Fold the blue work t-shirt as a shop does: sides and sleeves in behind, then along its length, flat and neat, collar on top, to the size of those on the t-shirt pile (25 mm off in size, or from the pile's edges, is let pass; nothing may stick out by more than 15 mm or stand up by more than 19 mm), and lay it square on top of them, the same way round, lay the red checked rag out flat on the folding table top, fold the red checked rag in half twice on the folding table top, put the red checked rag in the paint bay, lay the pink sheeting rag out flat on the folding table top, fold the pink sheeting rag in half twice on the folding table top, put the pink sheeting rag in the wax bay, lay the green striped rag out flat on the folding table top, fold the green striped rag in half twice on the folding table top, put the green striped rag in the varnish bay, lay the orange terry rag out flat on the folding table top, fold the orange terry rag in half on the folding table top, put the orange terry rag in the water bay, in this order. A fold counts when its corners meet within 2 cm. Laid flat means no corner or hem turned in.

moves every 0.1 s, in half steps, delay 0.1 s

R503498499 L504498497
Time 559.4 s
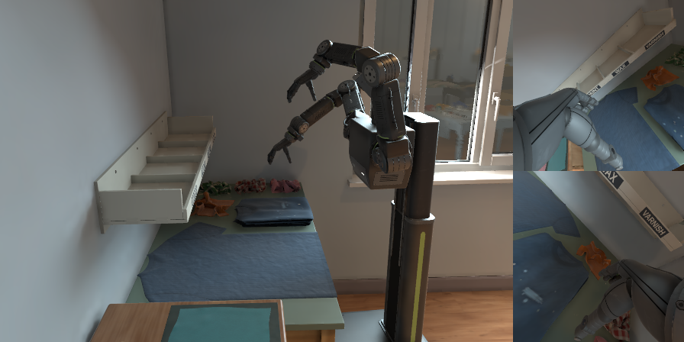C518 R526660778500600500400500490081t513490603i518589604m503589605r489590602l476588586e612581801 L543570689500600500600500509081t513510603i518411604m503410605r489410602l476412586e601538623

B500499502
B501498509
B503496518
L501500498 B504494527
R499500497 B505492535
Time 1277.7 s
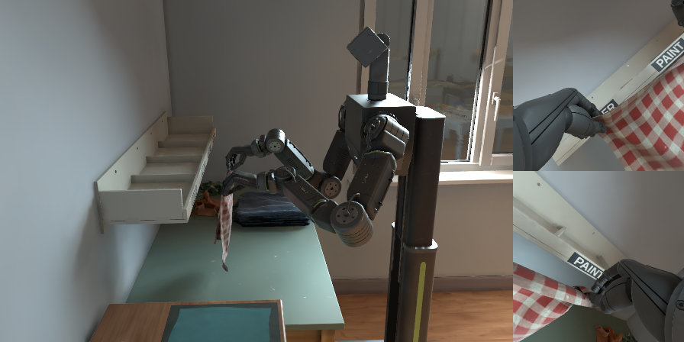C518 R474628656454588511416453529000t515536602i518548604m503547605r490544602l476545592e566651665 L472628593429569513568572487000t510465605i518458606m502457606r490462602l477460591e560625521

L501500503
hold
hold
hold
hold
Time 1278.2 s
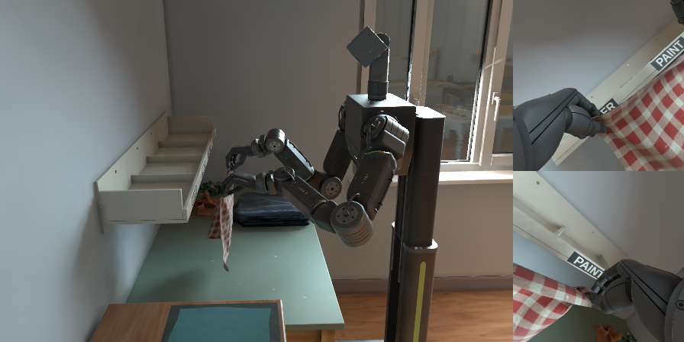C518 R474628656454588511417453529000t515536602i518548604m503547605r490544602l476545592e566651665 L472629593429569513568572487000t510465605i518458606m502457606r490462602l477460591e560625521

hold
hold
hold
hold
hold
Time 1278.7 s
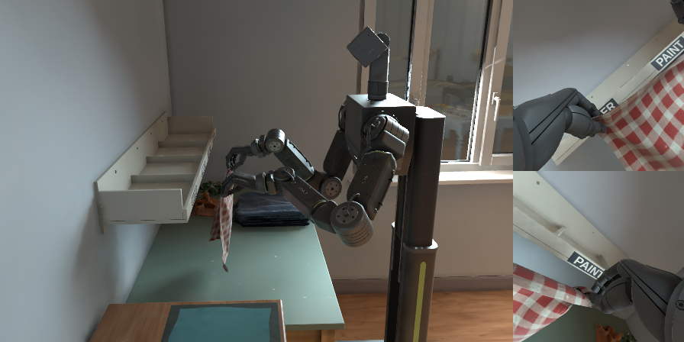C518 R474628656454588511417453529000t515536602i518548604m503547605r490544602l476545592e566651665 L472629593429569513568572487000t510465605i518458606m502457606r490462602l477460591e560625521

hold
hold
hold
hold
hold
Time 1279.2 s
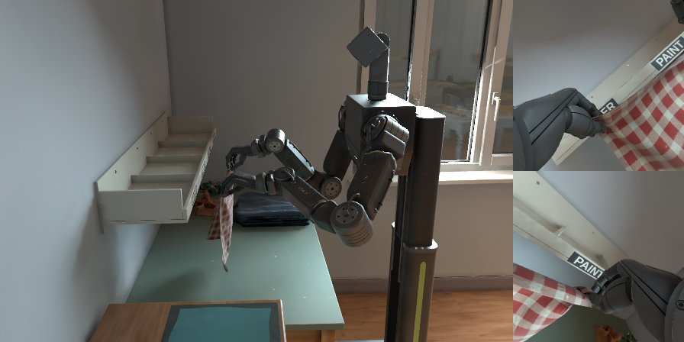C518 R474628656454588511417453529000t515536602i518548604m503547605r490544602l476545592e566651665 L472629593429569513568572487000t510465605i518458606m502457606r490462602l477460591e560625521

hold
hold
hold
hold
hold
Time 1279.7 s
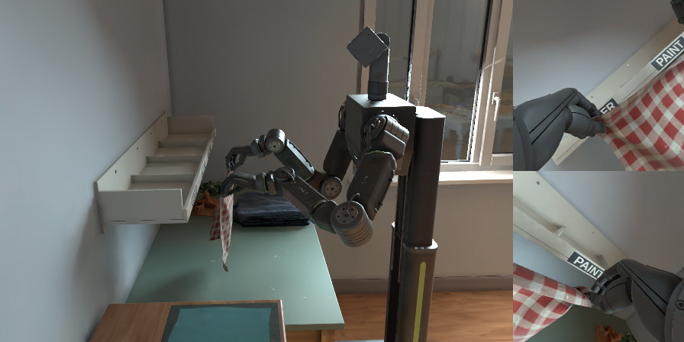C518 R474628656454588511417453529000t515536602i518548604m503547605r490544602l476545592e566651665 L472629593429569513568572487000t510465605i518458606m502457606r490462602l477460591e560625521

hold
hold
hold
hold
hold
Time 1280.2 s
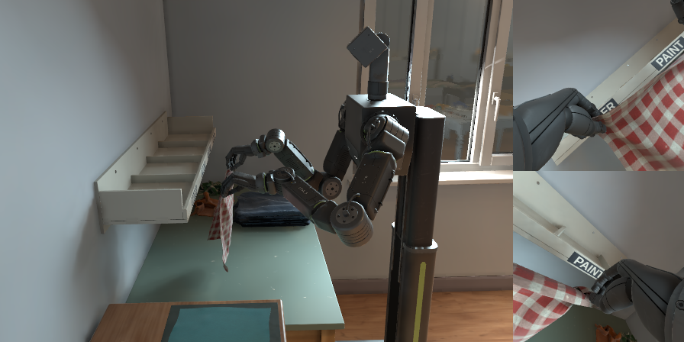C518 R474628656454588511417453529000t515536602i518548604m503547605r490544602l476545592e566651665 L472629593429569513568572487000t510465605i518458606m502457606r490462602l477460591e560625521

hold
hold
hold
R498500508e496500514 L499498506
R496502514501496503500e495502531 L496500514
R490506522502492505500e493504552 L490502522
